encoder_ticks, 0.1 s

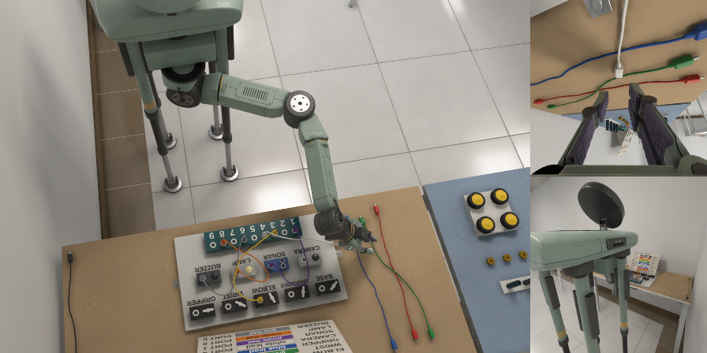R joints -68 92 96 75 127 78 97, 805 468 73, 21 62 -75, -94 34 1, 30. Torso joints 602. Base. Camera 1098 -32 1533, -38 15 -92, 24 97 6
1273,3095,3140,2899,3498,2933,3152,30,602,0,0,2048

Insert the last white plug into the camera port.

1283,3075,3166,2892,3524,2922,3128,30,602,0,0,2048
